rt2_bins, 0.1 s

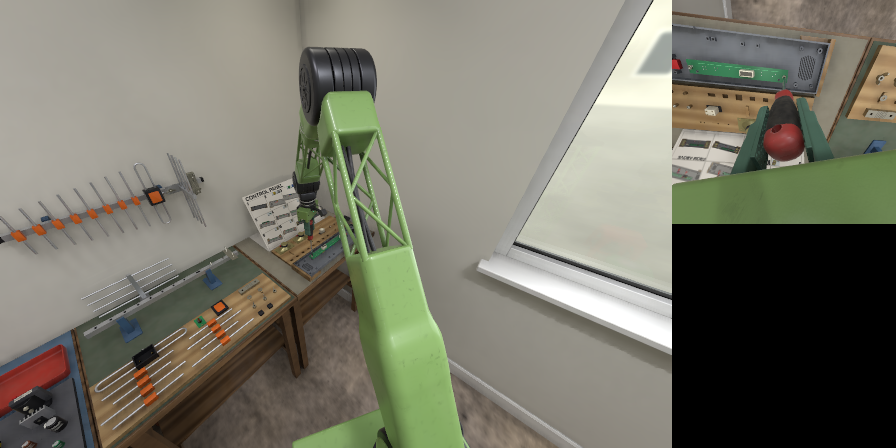R 831 55 169, 0 0 -100, -81 59 0, 32. Base. Camera 25 170 760, 79 -23 -56, -28 -96 0

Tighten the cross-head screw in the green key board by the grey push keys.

0 128 128 128 128 128 128 254 128 128 128
